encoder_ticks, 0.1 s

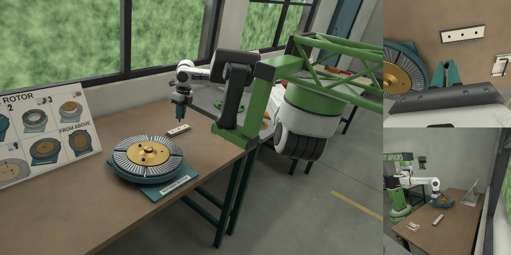R joints 54 90 -93 90 90 -88 -146, 904 -166 133, 0 0 -100, 4 -100 0, 12. Torso joints 412. Base. Camera 169 663 700, 54 -68 -49, -73 -67 13
2661,3074,995,3073,3076,1051,383,12,412,0,0,2048

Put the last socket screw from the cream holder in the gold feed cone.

2666,3070,1000,3160,3069,1045,362,7,412,0,0,2048
